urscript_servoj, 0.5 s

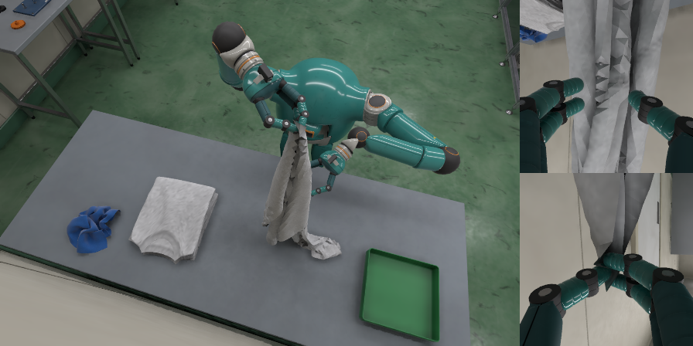R joints 154 40 -34 27 -89 82 74, 588 -33 735, 55 78 -30, -82 58 -1, 0, tips 0 -4 142, 12 5 144, -12 9 145. L joints 110 75 -57 138 -129 62 161, 502 39 328, 76 -52 -38, 57 82 0, 45, tips 0 31 145, 12 -31 146, -12 -31 146. Torso joints 404. Base. Camera 961 -3 1218, -45 -13 -88, -28 96 1
servoj([2.6889, 0.6938, -0.5858, 0.4643, -1.5515, 1.4317, 1.2881]) # right
rq_move(255) # right
set_thumb([0.000, -0.004, 0.142]) # right
set_index([0.012, 0.005, 0.144]) # right
set_middle([-0.012, 0.009, 0.145]) # right
servoj([1.9223, 1.3026, -0.9869, 2.4147, -2.2452, 1.0879, 2.8043]) # left
rq_move(165) # left
set_thumb([0.000, 0.031, 0.145]) # left
set_index([0.012, -0.031, 0.146]) # left
set_middle([-0.012, -0.031, 0.146]) # left
set_torso([0.404])
set_base([0.000, 0.000, 0.0000])

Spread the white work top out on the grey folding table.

servoj([2.6883, 0.6945, -0.5854, 0.4660, -1.5511, 1.4309, 1.2896]) # right
set_thumb([0.000, 0.014, 0.131]) # right
set_index([0.012, -0.007, 0.137]) # right
set_middle([-0.012, -0.009, 0.136]) # right
servoj([1.9128, 1.2800, -0.9942, 2.3879, -2.2622, 1.0826, 2.7931]) # left
rq_move(177) # left
set_thumb([0.000, 0.028, 0.145]) # left
set_index([0.012, -0.028, 0.146]) # left
set_middle([-0.012, -0.028, 0.146]) # left
